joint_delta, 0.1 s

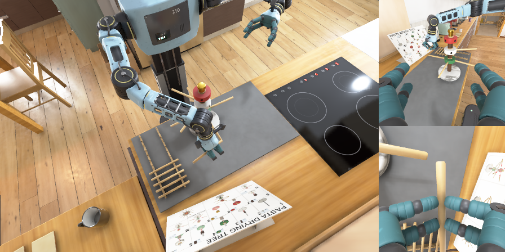R joints 84 13 -99 55 86 -68 34, 628 -78 145, 20 6 -98, 97 15 20, 5, tips 19 -11 107, 19 10 108, -19 10 108, -19 -10 108. L joints 112 130 -110 122 -31 73 -171, 321 333 347, 41 -87 -27, -91 -42 -4, 100, tips 19 58 131, 19 -58 131, -19 -58 131, -19 58 131. Torso joints 864. Base. Camera 886 -229 939, -46 14 -88, 44 89 -9

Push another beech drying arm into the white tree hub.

R514430507513494474562495t500503498i500494496m500494496r500507495 L500500500501500499500501t500500500i500500500m500500500r500500500 B500500500
